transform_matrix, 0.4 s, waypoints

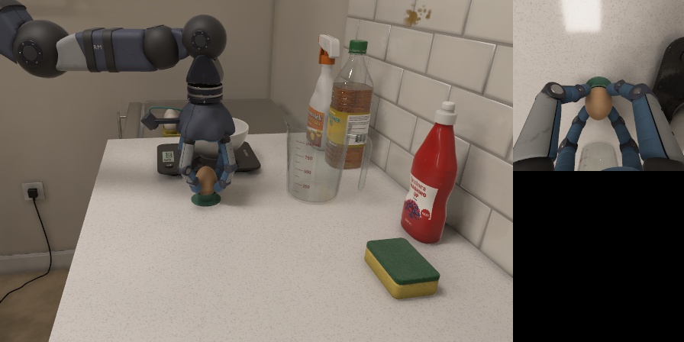R 527 -146 950, 0 0 -100, 71 71 0, 38, tips 0 -27 146, 27 0 147, 0 27 146, -27 0 147. Base. Camera 459 -841 1281, 21 89 -41, 98 -21 4
matrix: -0.708 0.706 0.001 0.527 0.706 0.708 0.001 -0.146 0.000 0.001 -1.000 0.950; gripper: 0.038; thumb: 0.000 -0.027 0.146; index: 0.027 0.000 0.147; middle: 0.000 0.027 0.146; ring: -0.027 0.000 0.147
base: 0.000 0.000 0.000

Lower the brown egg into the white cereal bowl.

matrix: -0.708 0.706 0.001 0.531 0.706 0.708 0.001 -0.144 0.000 0.002 -1.000 0.999; gripper: 0.023; thumb: 0.000 -0.023 0.144; index: 0.018 0.000 0.144; middle: 0.000 0.020 0.144; ring: -0.018 0.000 0.144
